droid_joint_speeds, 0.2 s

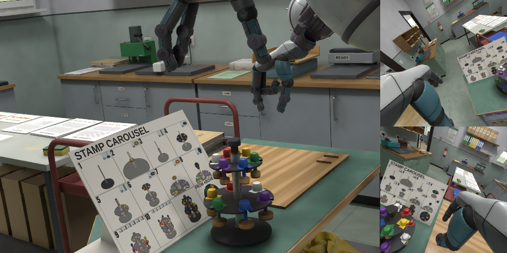R joints 111 25 -88 129 55 -102 120, 561 76 288, 6 17 -98, 95 -30 0, 22, tips 22 29 153, 22 87 155, 9 55 93. L joints 33 74 34 111 79 -103 11, 511 605 489, 0 0 -100, -100 0 0, 119, tips 21 14 152, 30 -130 154, 6 -130 154. Torso joints 497. Base. Camera 241 1377 590, 38 -89 -25, -93 -37 -10

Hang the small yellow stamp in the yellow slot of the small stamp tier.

done
